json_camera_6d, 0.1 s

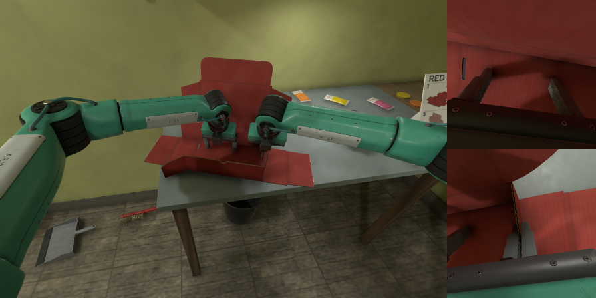R 142 -4 708, 9 41 91, 98 14 -16, 3. L -9 -8 761, 5 55 83, 98 13 -14, 90. Base. Head 5 43. Camera 526, 0 -74 -68
{"right": {"position": [0.142, -0.004, 0.708], "rotation": [0.188, -0.900, 0.392, 0.978, 0.135, -0.158], "gripper": 0.003}, "left": {"position": [-0.009, -0.008, 0.761], "rotation": [0.188, -0.826, 0.531, 0.981, 0.131, -0.143], "gripper": 0.090}, "base": [0.000, 0.000, 0.000], "head": [0.083, 0.745]}

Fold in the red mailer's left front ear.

{"right": {"position": [0.141, 0.011, 0.716], "rotation": [0.184, -0.898, 0.399, 0.979, 0.129, -0.159], "gripper": 0.003}, "left": {"position": [-0.011, 0.007, 0.776], "rotation": [0.169, -0.823, 0.542, 0.985, 0.120, -0.125], "gripper": 0.090}, "base": [0.000, 0.000, 0.000], "head": [0.083, 0.745]}
